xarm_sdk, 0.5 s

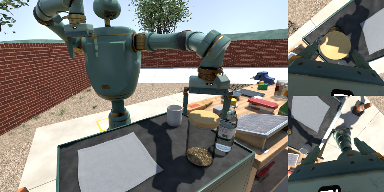R 404 79 381, 0 0 -100, 0 -100 0, 110. L 481 579 193, -1 -1 -100, 0 -100 1, 110. Camera 948 513 420, -90 -27 -35, -28 96 -4
right.set_servo_cartesian([404.3, 78.7, 381.0, 180.0, 0.1, 0.0])
right.set_gripper_position(850)
left.set_servo_cartesian([481.2, 578.9, 193.5, 179.6, 0.5, 0.1])
left.set_gripper_position(850)

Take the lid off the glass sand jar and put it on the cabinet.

right.set_servo_cartesian([404.1, 78.5, 381.1, 180.0, 0.1, 0.0])
left.set_servo_cartesian([481.4, 578.2, 179.2, 179.6, 0.4, 0.2])
left.set_gripper_position(711)
